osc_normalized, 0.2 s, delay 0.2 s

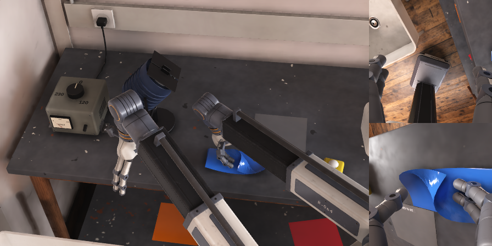R 611 -173 40, -35 -29 -89, 67 59 -45, 69, tips 0 -43 146, 12 42 146, -12 42 147. L 615 189 259, 0 0 -100, 28 -96 0, 126, tips 0 75 145, 12 -74 147, -12 -74 147. Camera -282 581 1453, 59 -36 -73, -57 -82 -6

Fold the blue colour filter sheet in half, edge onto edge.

[-0.034, -0.031, 0.003, -0.004, 0.004, 0.000, -0.08, 0.000, 0.000, 0.000, 0.000, 0.000, 0.000, 0.000, 0.000, 0.000, 0.000, 0.000, 0.000, 0.000, 0.000, 0.000, -1.00, 0.000, 0.000, 0.000, 0.000, 0.000, 0.000, 0.000, 0.000, 0.000]
